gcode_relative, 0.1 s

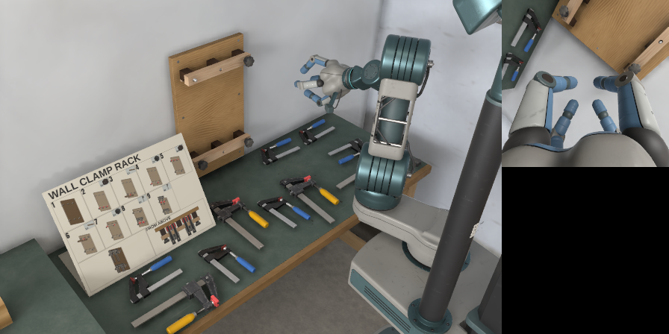R 644 -69 369, 90 15 -42, 43 -6 90, 46, tips 0 -32 157, 33 0 157, 0 32 157, -32 0 157. Base. Camera -404 855 1119, 65 -45 -61, -57 -83 0

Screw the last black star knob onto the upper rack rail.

G91 G1 X-6.2 Y-15.1 Z-7.7 A-2.6 B2.1 C1.1 S46.0
